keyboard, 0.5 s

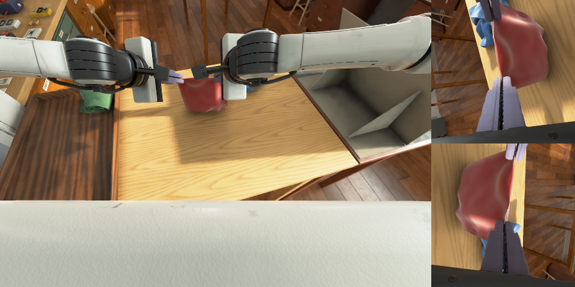R 8 332 425, -22 69 69, -3 -72 70, 2. L -114 333 420, 32 65 69, 3 72 -70, 3. Base. Head 0 60. Camera 505, 0 87 50, 100 0 0

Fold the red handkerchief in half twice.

R> d1 f23 s11 x2 L> d1 f23 s13 x3
